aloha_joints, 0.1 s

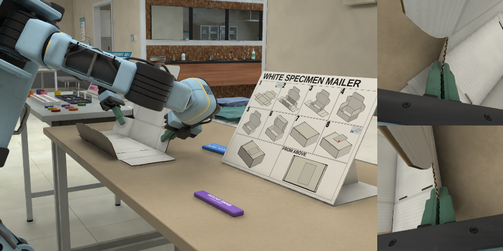R joints 85 47 -78 81 128 -66 -61, 500 -168 46, -19 78 -59, 92 -6 -38, 2. L joints 121 49 -124 107 -71 25 -7, 496 147 58, 16 -60 -78, -76 -58 29, 2. Torso joints 427. Base. Camera -199 -1355 331, 54 82 -17, 83 -55 0
[2.111, 0.847, -2.165, 1.870, -1.231, 0.441, -0.130, 0.02, 1.491, 0.817, -1.368, 1.413, 2.230, -1.158, -1.059, 0.02, 0.427, 0.000, 0.000, 0.000]

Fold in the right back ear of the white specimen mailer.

[2.203, 0.807, -2.249, 1.939, -1.509, 0.414, 0.279, 0.00, 1.505, 0.818, -1.367, 1.417, 2.231, -1.167, -1.043, 0.00, 0.423, 0.000, 0.000, 0.000]
